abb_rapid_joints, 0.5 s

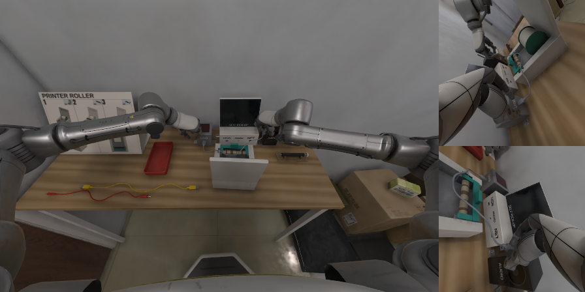R joints 50 66 -63 123 35 -58 29, 644 -245 978, 27 -26 -93, 73 68 2, 3, tips 17 37 122, 20 63 124, 7 48 67, -11 47 60. L joints 62 55 -66 117 71 -47 -22, 627 90 977, 34 0 -94, 0 100 0, 12, tips 15 -30 134, 16 -70 135, 7 -47 80, -11 -43 72. Torso joints 762. Base. Head -3 48. Camera 134 -5 1459, 67 -3 -75, -5 -100 0
T_ROB_R: MoveAbsJ [49.6,66.1,-62.5,122.7,35.2,-57.9,28.8], vmax, fine, tool0;
T_ROB_R: g_MoveTo 2.6;
T_ROB_R: Set_thumb [17.4,37.0,122.1];
T_ROB_R: Set_index [19.6,63.4,123.6];
T_ROB_R: Set_middle [7.2,48.3,67.4];
T_ROB_R: Set_ring [-10.9,46.5,59.8];
T_ROB_L: MoveAbsJ [61.5,55.4,-66.4,116.5,71.3,-46.7,-22.2], vmax, fine, tool0;
T_ROB_L: g_MoveTo 11.8;
T_ROB_L: Set_thumb [15.2,-30.4,134.4];
T_ROB_L: Set_index [16.4,-70.1,135.2];
T_ROB_L: Set_middle [6.6,-46.6,80.0];
T_ROB_L: Set_ring [-10.9,-43.5,71.7];
Set_torso [762.3];
Set_base [0.0,0.0,0.0];
Set_head [-3.0,48.0];

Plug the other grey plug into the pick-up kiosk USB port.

T_ROB_R: MoveAbsJ [52.9,60.6,-63.9,116.8,37.4,-55.9,24.1], vmax, fine, tool0;
T_ROB_R: g_MoveTo 0.0;
T_ROB_R: Set_thumb [15.4,43.0,119.2];
T_ROB_R: Set_index [20.0,57.9,120.9];
T_ROB_R: Set_middle [7.1,48.3,67.3];
T_ROB_R: Set_ring [-10.9,46.5,59.7];
T_ROB_L: g_MoveTo 12.0;
T_ROB_L: Set_thumb [15.4,-30.2,134.4];
T_ROB_L: Set_index [16.7,-71.0,135.2];
T_ROB_L: Set_middle [6.5,-46.5,80.0];
T_ROB_L: Set_ring [-10.9,-42.7,71.4];
Set_base [0.1,-0.1,0.0];
